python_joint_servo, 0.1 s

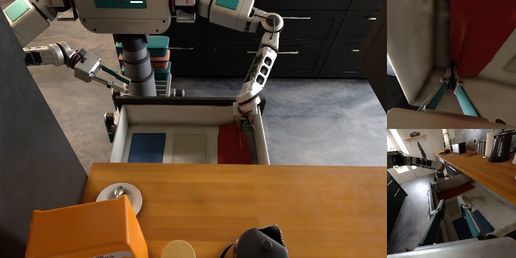R joints 61 46 -71 134 -129 39 3, 431 31 1035, 23 90 -36, 97 -26 -2, 36. L joints 67 71 -89 95 119 -106 -122, 396 535 766, -33 6 -94, 0 -100 -6, 2. Torso joints 288. Camera 1275 317 1791, -63 -1 -77, -1 100 0
right.servo_j([1.064, 0.801, -1.232, 2.334, -2.257, 0.683, 0.056])
right.gripper.move(0.036)
left.servo_j([1.168, 1.243, -1.556, 1.650, 2.068, -1.850, -2.128])
left.gripper.move(0.002)
torso.move(0.288)

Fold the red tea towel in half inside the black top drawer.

right.servo_j([1.064, 0.800, -1.233, 2.333, -2.256, 0.683, 0.056])
left.servo_j([1.136, 1.241, -1.556, 1.610, 2.026, -1.809, -2.177])
left.gripper.move(0.005)
